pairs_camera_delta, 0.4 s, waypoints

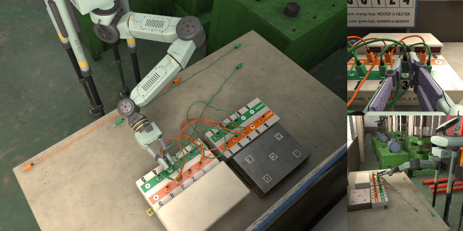R -22 165 961, 58 78 -22, -80 51 -31, 13. Base. Camera 1009, 1 -52 -86

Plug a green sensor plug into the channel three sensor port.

position x=+0 y=+1 z=+3 rotation rx=+0.1 ry=-0.3 rz=+0.1 grip=-13
